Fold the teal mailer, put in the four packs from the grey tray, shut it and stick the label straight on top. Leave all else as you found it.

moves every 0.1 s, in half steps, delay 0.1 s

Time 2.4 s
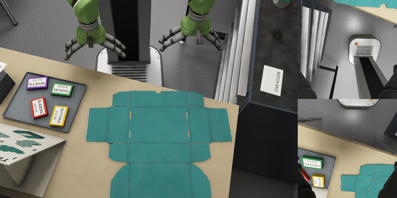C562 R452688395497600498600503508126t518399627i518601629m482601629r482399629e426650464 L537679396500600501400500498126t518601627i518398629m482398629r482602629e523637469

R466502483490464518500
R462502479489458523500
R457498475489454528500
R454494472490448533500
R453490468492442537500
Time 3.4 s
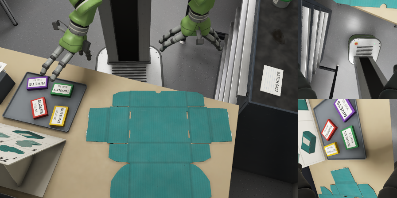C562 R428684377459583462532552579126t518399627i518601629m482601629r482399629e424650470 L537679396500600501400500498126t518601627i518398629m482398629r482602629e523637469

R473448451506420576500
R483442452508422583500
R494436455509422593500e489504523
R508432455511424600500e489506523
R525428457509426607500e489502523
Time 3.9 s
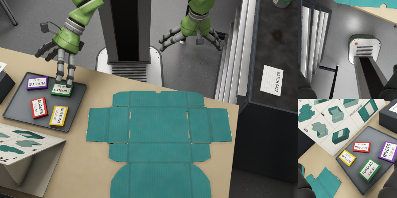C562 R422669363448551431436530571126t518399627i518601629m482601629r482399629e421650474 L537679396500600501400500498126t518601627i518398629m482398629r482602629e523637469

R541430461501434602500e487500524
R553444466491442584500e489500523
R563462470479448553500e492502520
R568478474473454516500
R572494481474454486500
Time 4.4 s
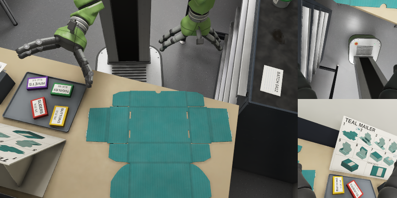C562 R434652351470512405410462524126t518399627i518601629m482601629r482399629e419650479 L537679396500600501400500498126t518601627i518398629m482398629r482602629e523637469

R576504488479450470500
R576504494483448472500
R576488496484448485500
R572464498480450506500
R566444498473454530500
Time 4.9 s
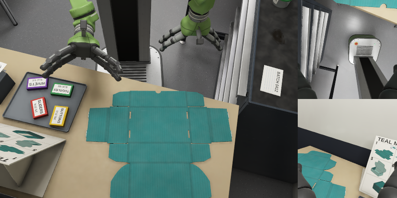C562 R456650347514495401403479488126t518399627i518601629m482601629r482399629e419652481 L537679396500600501400500498126t518601627i518398629m482398629r482602629e523637469

R557436497467460554500
R547442498462464567500
R537458500464468574500
R525480503468470575500
R516500504474472578500
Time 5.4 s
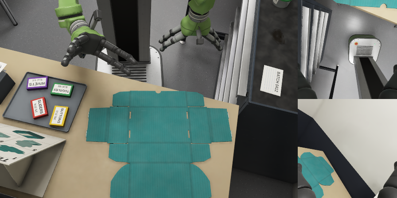C562 R472636347553487417436429470126t518399627i518601629m482601629r482399629e423649474 L537679396500600501400500498126t518601627i518398629m482398629r482602629e523637469

R509518508478474579500
R504532516481474579500
R500540523485474581500
R492544526487476582500
R479546527489476579500
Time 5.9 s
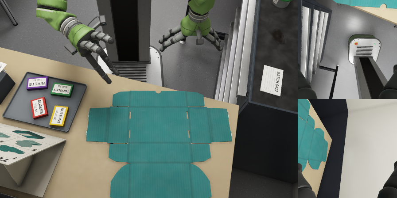C562 R475643350571520433509402481126t518399627i518601629m482601629r482399629e424647467 L537679396500600501400500498126t518601627i518398629m482398629r482602629e523637469

R468542527495478576500
R455538526498482574500
R444532523501484568500
R437524522502486564500
R434514519502488558500
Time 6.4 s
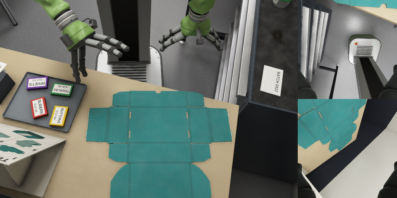C562 R465656357554562443573432495126t518399627i518601629m482601629r482399629e424645464 L537679396500600501400500498126t518601627i518398629m482398629r482602629e523637469

R434506519505492552500
R434500519506494548500
R439496519506494542500
R445494516506496537500
R451492516505498532500
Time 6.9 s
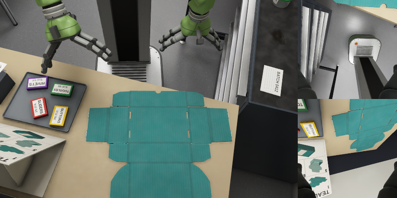C562 R445658362523583449596474501126t518399627i518601629m482601629r482399629e424642462 L537679396500600501400500498126t518601627i518398629m482398629r482602629e523637469

R458490515506498528500
R466490512504500521500
R475492509504500516500
R485494507503500511500
R493496504
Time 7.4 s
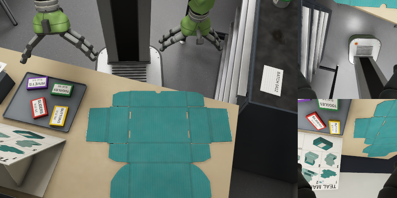C562 R434656365503588453600497502126t518399627i518601629m482601629r482399629e424640461 L537679396500600501400500498126t518601627i518398629m482398629r482602629e523637469

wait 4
R500498503
hold
hold
hold
L499498501500502500500
L499498501499506499500
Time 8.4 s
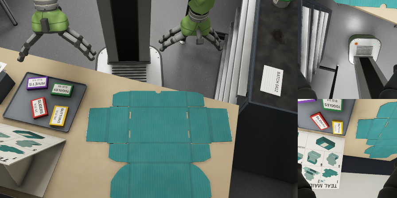C562 R433656366501588453600499502126t518399627i518601629m482601629r482399629e424640461 L537679396500600501400500498126t518601627i518398629m482398629r482602629e523637469

L499496499497512500500
L497496494497520500500
R500498503 L494494492496528499500e500496497
L493492490494534497500e499494499
L493490487494542497500
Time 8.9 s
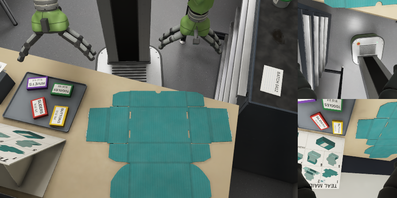C562 R433656366501588453600499502126t518399627i518601629m482601629r482399629e424639461 L536678395501600499401501513126t518601627i518398629m482398629r482602629e523637469

L491490486494548497500
L490488482493554496500e501502496
L487488482491560494500e500500497
L486486480490566493500e500500497
L486486480491568492500e500502497
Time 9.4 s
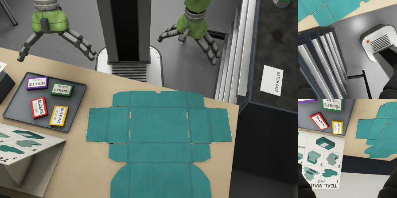C562 R433656366501588453600499502126t518399627i518601629m482601629r482399629e424639461 L534676390502600492418507557126t518601627i518398629m482398629r482602629e523637468

L487484479490572490500e500502494
Re501500499 L484482476489576489500e500506494
L484480476489578486500e499504496
L481480476489578483500
L481480476489578480500
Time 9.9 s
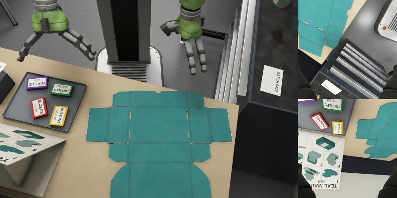C562 R433656366501588453600499502126t518399627i518601629m482601629r482399629e424639461 L530671383503598481475519595126t518601627i518398629m482398629r482602629e523638467

L483480478489578480500e499500496
L483478478490578479500e497494497
L481480479490576476500
L481480479490572476500
L481478479488568477500
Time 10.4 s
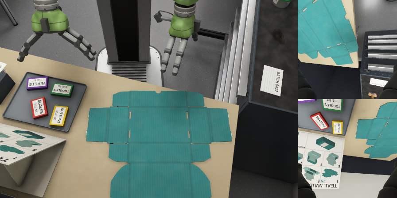C562 R433656366501588453600499502126t518399627i518601629m482601629r482399629e424639461 L525666376503595469550526583126t518601627i518398629m482398629r482602629e522639465

L483480483491564477500e497502494
L484480485491560477500e497498497
L486482486491554477500e497500497
L486484489490548479500e499500499
L487484490493542482500
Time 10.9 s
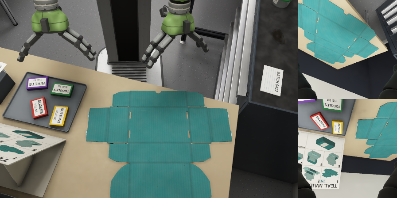C562 R433656366501588453600499502126t518399627i518601629m482601629r482399629e424639461 L521661371502591459591515538126t518601627i518398629m482398629r482602629e522640464

L489486492493536485500
L491488492494530486500
L494490494496522490500
L496494499496516493500
L497496500499508496500
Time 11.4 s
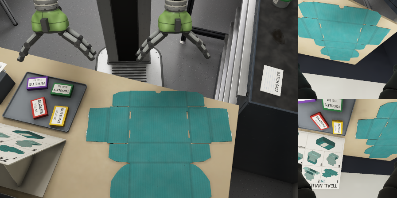C562 R433656366501588453600499502126t518399627i518601629m482601629r482399629e424639461 L518657368501588453600502506126t518601627i518398629m482398629r482602629e522640463

L499498501
L499498501500500500500
L500500503
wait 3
L500498503
hold
L500498503
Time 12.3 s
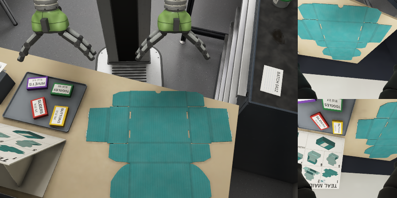C562 R433656366501588453600499502126t518399627i518601629m482601629r482399629e424639461 L518657367501588453600500502126t518601627i518398629m482398629r482602629e522640463

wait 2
R500504503e499508499 L500502503
R500514503e500520497 L500514503e500512503
R500530503e500534497 L500530503e500526503
R500542500e500542500 L500544503e500538503
R500552500e500546503 L499552501e500546506
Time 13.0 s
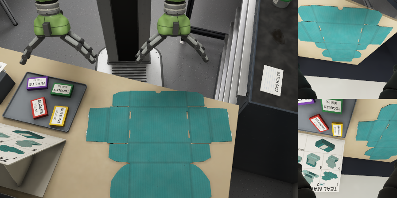C562 R433661366501588453600499502126t518399627i518601629m482601629r482399629e424643461 L518662368501588453600500502126t518601627i518398629m482398629r482602629e522643463

R500548503e500546503 L499548501e500546503
R500546503e500546503 L500544503e500546500
R500544503e500544500 L501542501e500546500
R500542503e500544500 L500540500e500544500
R500536503e500542497 L499536501e500542497
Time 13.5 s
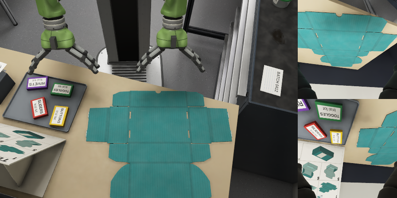C562 R433674366501588453600499502126t518399627i518601629m482601629r482399629e424655462 L518675368501588453600500502126t518601627i518398629m482398629r482602629e522656464

R500524500e501536493 L500526503e500538494
R500510500
hold
hold
L500502503
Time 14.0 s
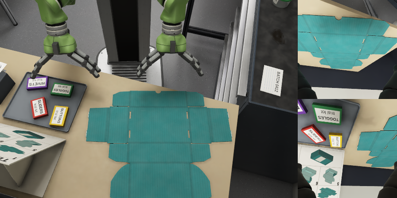C562 R433679366501588453600499502126t518399627i518601629m482601629r482399629e424662461 L518680368501588453600500502126t518601627i518398629m482398629r482602629e522663463

hold
hold
B500506497
B499515491
B498526484
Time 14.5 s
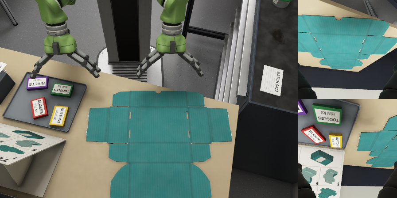C562 R433679366502588453600499501126t518399627i518601629m482601629r482399629e425662461 L518680367501588453600500502126t518601627i518398629m482398629r482602629e522663463

B497536479
B497545474
B497551470
B497557467
B497560465
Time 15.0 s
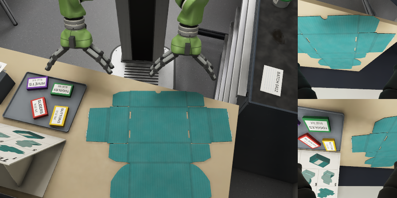C562 R445679372497588453600499492126t518399627i518601629m482601629r482399629e443662467 L530680365496588453600500492126t518601627i518398629m482398629r482602629e540663460

B497561464
B497561464
B497558465
B497554468
B497548472
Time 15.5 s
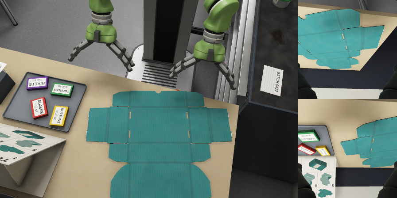C562 R464679378490588454597499477126t518399627i518601629m482601629r482399629e479662472 L547680359489588454597501478126t518601627i518398629m482398629r482602629e573663451

B498540476
B498531482
B498521488
B499510494
hold
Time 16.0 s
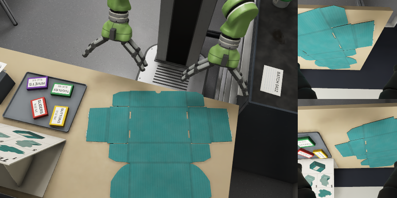C562 R472679380487588455596500471126t518399627i518601629m482601629r482399629e492662473 L554680356486588455596501472126t518601627i518398629m482398629r482602629e585663446

hold
hold
hold
hold
R497510466500496500500t500504504i500495503m500495503r500505503 L510510476500496500500t500496503i500504503m500505503r500495503
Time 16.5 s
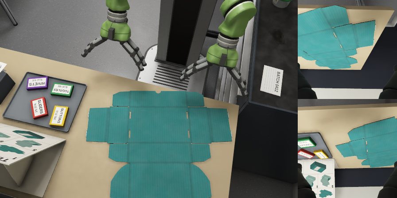C562 R471679380487588455596499471126t518399627i518601629m482601629r482399629e492662473 L553680356486588455596500472126t518601627i518398629m482398629r482602629e585663446

R485522429500492500500t500510509i500489507m500489507r500511507 L512520450500492500500t500490508i500511507m500511507r500489507
R479528415500490500500t500512509i500487508m500487508r500513508 L512526442500490500500t500489509i500513508m500513508r500487508
R481528414500488500500t500512509i500488508m500488508r500512508 L511526443500488500500t500489509i500512507m500512508r500488508
R481526414497488500500t500512509i500489507m500489507r500510507 L512524445499488501500t500488509i500510507m500511507r500489507
R482524415497490500500t500510507i500488508m500488508r500512508 L514524446497490500500t500488508i500512508m500512508r500488508
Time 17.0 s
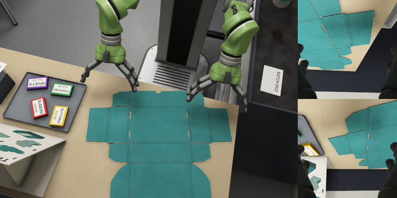C562 R467686360491589455598499480126t518413639i518587639m482587639r482413639e489662459 L556686342490588454598501480126t518588638i518412637m482412638r482588638e583663438

R482524415499490501500t500511506i500488507m500488507r500512507 L515524448497490500500t500488507i500511507m500512507r500488507
R482524412497490500500t500510504i500489505m500489505r500513505 L516524446499488499500t500490504i500513506m500511505r500489505
R481526411497490500500t500508502i500488502m500488502r500513502 L515526448500488500500t500492502i500512503m500512503r500488503
R481528411497490500500t500505501i500489501m500489501r500511501 L514526446499490501500t500494500i500510501m500510501r500490501
R482528412497490503500t500504500i500488500m500488500r500511500 L514526446497490500500t500496500i500511500m500512500r500488500
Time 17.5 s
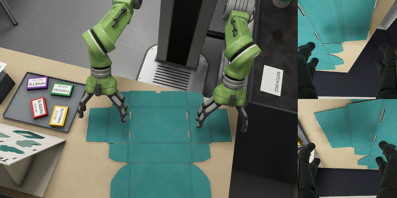C562 R462693336496589454599499489123t518429647i518568647m482568647r482433647e483656440 L560693327495588454599501490124t518571647i518430647m482431647r482569647e581663428

R485526415497490503500t500505500i500489500m500489500r500511500 L512526445497490500500t500496500i500512500m500512500r500488500
R484522414497490500500t500508500i500489500m500489500r500511500 L515526445497488500500t500493500i500512500m500512500r500488500
R482518421497490500500t500510500i500489500m500489500r500511500 L515522450500490500500t500490500i500512500m500512500r500488500
R488510452t500510500i500489500m500489500r500511500 L510512470500494500500t500490500i500512500m500512500r500488500
Rt500509500i500489500m500489500r500511500 Lt500491500i500512500m500512500r500488500
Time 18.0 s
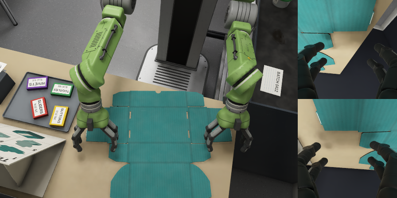C562 R458700313500589454600499499094t518441647i518551647m482551647r482449647e478642418 L564700312499588453600500499095t518559647i518448646m482449647r482551647e580660416

R499496504t500509500i500489500m500489500r500511500 Lt500492500i500512500m500512500r500488500
Rt500509500i500488500m500488500r500512500 Lt500491500i500512500m500512500r500488500
Rt500509500i500488500m500488500r500512500 Lt500490500i500512500m500512500r500488500
Rt500510500i500488500m500488500r500512500 Lt500490500i500512500m500512500r500488500
Rt500509500i500488500m500488500r500512500 L499502499t500490500i500512500m500512500r500488500
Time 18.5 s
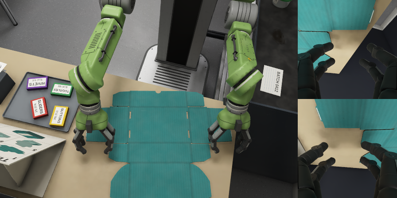C562 R457700313500588453600500499062t518456647i518534647m482534647r482467647e477640417 L564700313499588453600500499062t518544647i518466647m482467647r482533647e580660416

Rt500511500i500494500m500494500r500506500 L499502499t500489500i500505500m500505500r500495500
R500498503t500512500i500495500m500495500r500505500 L499498501t500488500i500505500m500504500r500496500
Rt500513500 Lt500488500m500502500r500498500
Rt500503499i500492498m500492498r500507498 Lt500497499i500507499m500507499r500493499
Rt500510496i500482494m500482494r500518494 Lt500489497i500519494m500519494r500481494
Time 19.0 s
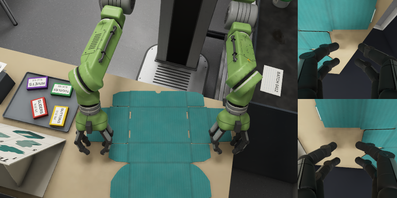C562 R457700312500588453600500499034t518474647i518524647m482524647r482477647e477640417 L563701312499588453600500499035t518527647i518476646m482476647r482524647e580660415

R500506503t500504499i500497499m500497499r500503499 L500506500t500498500i500501500m500501500r500499500
R500518503t500509498i500493498m500493498r500507498 L500520500t500491498i500507498m500507498r500493498
R501526504t500498502i500510503m500510503r500490503 L500526500t500501501i500490503m500490503r500510503
R501528507 L500528503
R500520511 L502520510
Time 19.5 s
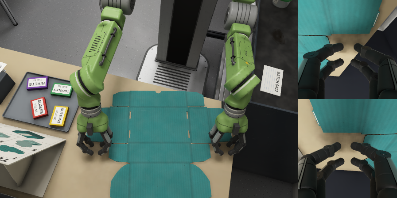C562 R457705312500588453600500499022t518479646i518517645m482517645r482483645e477641417 L563705312499588453600500499023t518521645i518482645m482482646r482518646e580660415

R500510517 L503512517
R502504524500502500500 L502504518500502500500
R502504530500504500500 L500504517500504500500
R502504535500504500500i500502501 L502504516500506500500
R502504544500506500500 L502504518500508500500t500501501
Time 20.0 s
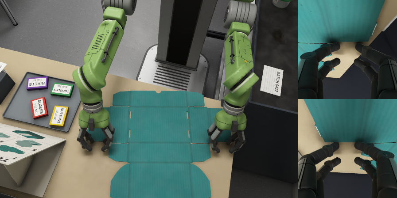C562 R457707317499588453600500497029t518477647i518522646m482522646r482478646e478645421 L564707315498588452600501497029t518522646i518478646m482477647r482523647e581662419

R503506551500508500500 L502504521501508499500i500498501
R503506554503510500500i500502501 L500506523501508499500
R503506557503510500500 L500506523500510500500
R503506557501508501500i500503501 L500506523500510500500
R506506557501508501500 L500506523501508499500
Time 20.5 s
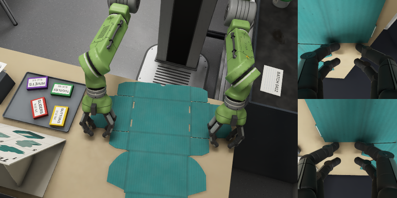C562 R458707331495588453599499489029t518477647i518522646m482522646r482477646e481655433 L563707319494588452599501489030t518523647i518478646m482477647r482523647e582664423

R506506557500508500500 L502506524501508499500
R508506558501508499500 L500506525500510500500
R508506558503510500500i500503501 L499506524500510500500t501500500i500497501
R506506557501510501500 L499506524503508500500
R506506557501508501500 L499506524503508500500i500496501
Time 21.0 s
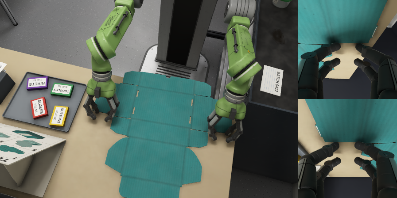C562 R459707345491588453598499480029t518477647i518522646m482522646r482477646e484662447 L563707325491587452598500481029t518523647i518479646m482477647r482523647e583666428

R508506558503508500500i500504501e513522547 L499506524500510500500
R506506557503508500500e512520545 L499508524500510500500i500496501
R506506548501508501500e512514539 L500508523501508501500t500500499i500496501
R503506537501506501500e509506528 L499508518503506500500i500495501
R503506523e506504517 L499508513
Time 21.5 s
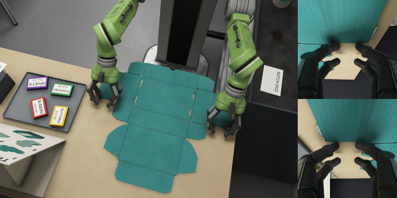C562 R460707359487588454596500473030t518477647i518523646m482522646r482477646e488667460 L563707330486588454596501473029t519523646i518478646m482477647r482523647e585667432

Re501502507
R500498503 L500498503t500500501
R499482499 L499484499
R499466493i500502501 L497468494i500495502
R500458492i500499500 L499460493i500501500
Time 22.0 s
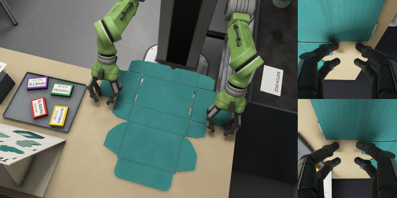C562 R460704360487588455596500472033t518477647i518526647m482522646r482477646e488667461 L562705330487588455596501473033t519523647i518474647m482477647r482523647e585667433

R500470494500502500500i500498499 L499468496i500503499
R500486497i500497499
hold
R500498503i500499500 Li500501500
hold
hold
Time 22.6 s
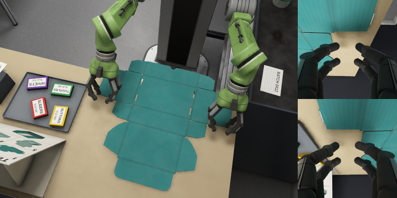C562 R460699359487588455596500472030t518477647i518523647m482522646r482477646e488665459 L562700329487588455596500473031t519523647i518477647m482477647r482523647e584665430

hold
L501498504
hold
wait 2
R516494515497512492500t500494500i500506500m500506500r500494500 L472496520508500497500t500505500i500495500m500495500r500505500
R533488529497526483500t500489500i500511500m500512500r500488500 L445496539520502494500t500511500i500490500m500489500r500511500
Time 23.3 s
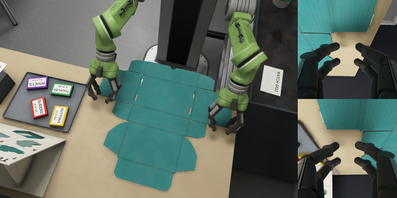C562 R460699359487588455596500471030t518477647i518523647m482522646r482477646e488665459 L562700329487588455596500473030t519523647i518477647m482477647r482523647e584665430

R541484535496532482500t500485500i500516500m500516500r500484500 L435494546524502493500t500515500i500485500m500484500r500515500
R541484535494532480500t500486500i500515500m500515500r500485500 L433494546525500491500t500517500i500483500m500482500r500518500
R541486532496530479500 L431494544527500493500t500517500i500482500m500482500r500518500
R540486531497530480500 L433494543525500494500t500517500i500481500m500482500r500519500
R543486531497532480500 L433496543525500494500t500513499i500485499m500486499r500515499
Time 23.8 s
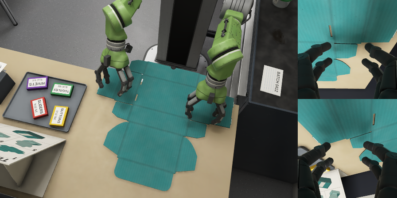C562 R471696367489588454583483447066t518458647i518541647m482541647r482459647e491665467 L545699341493596474596500472072t519545647i518457647m482456647r482543647e577660426

R544488532497530480500 L433498543525502494500
R543488534494530480500 L435504543525502494500i500496500
R541490535494532480500 L442512539523500494500m500498500e464478476
R539492535497530480500 L465530524516500496500e479498485
R540492534497530480500 L486546511
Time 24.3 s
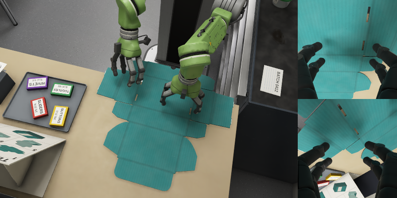C562 R482693376492588453559466427069t518457647i518543647m482542647r482458647e494664477 L528700353499600496596500472100t519557646i518442647m482443646r482558646e567652420

R538496532497530480500 L499542504
R536498532496532482500 L503528503
R534502534496532482500 L504520501
R533504535496530482500 L503520503
R531508534496532482500 L501522501i500501500r500500501
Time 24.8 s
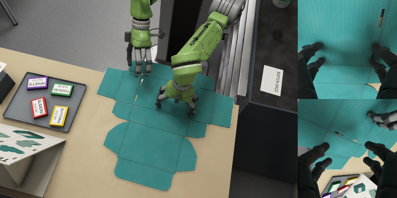C562 R492692384493587452528455415069t518457647i518543647m482542647r482458647e494663487 L526708354499600499596501471100t519557646i518441646m482442646r482558646e567655419

R533510532496532482500e492504537 Lr500500501e501504501
R533514532496532482500
R531518534497532483500 Lt500500501
R530518532497530483500
R529524531496530482500 Li500500501r500499502
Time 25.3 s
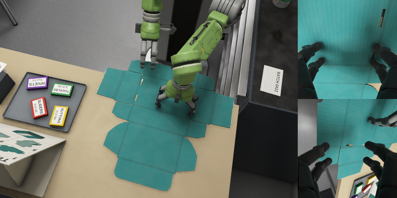C562 R501694394493586450493450414069t518457647i518543647m482542647r482458647e491663497 L526708354499600498596501471101t519558646i518442646m482442646r482559646e567654419

R523542525498526484500
R519558515498518490500 Lt499500500
R510566504500508494500 Li500500501
R504562496
R501538493
